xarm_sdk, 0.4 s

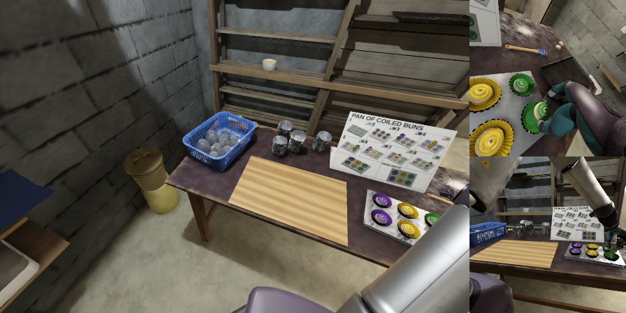R 542 -442 78, 0 0 -100, 46 -89 0, 38, tips 15 19 125, 24 73 125, 7 71 125, -10 41 62, -21 40 56. Camera 18 182 744, 66 26 -70, 36 -93 0
arm.set_servo_cartesian([542.2, -441.8, 77.5, -179.9, -0.2, 27.7])
arm.set_gripper_position(335)
arm.move_thumb(15.2, 19.3, 124.6)
arm.move_index(24.0, 73.5, 125.4)
arm.move_middle(6.6, 70.9, 125.2)
arm.move_ring(-10.0, 40.9, 61.7)
arm.move_little(-20.9, 39.9, 55.9)

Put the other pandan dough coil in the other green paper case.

arm.set_servo_cartesian([542.0, -440.9, 54.2, -179.9, -0.2, 27.7])
arm.set_gripper_position(199)
arm.move_thumb(15.6, 23.2, 124.1)
arm.move_index(23.8, 71.8, 125.1)
arm.move_middle(6.6, 69.0, 124.3)
arm.move_ring(-10.1, 40.7, 61.7)
arm.move_little(-20.4, 39.9, 55.7)
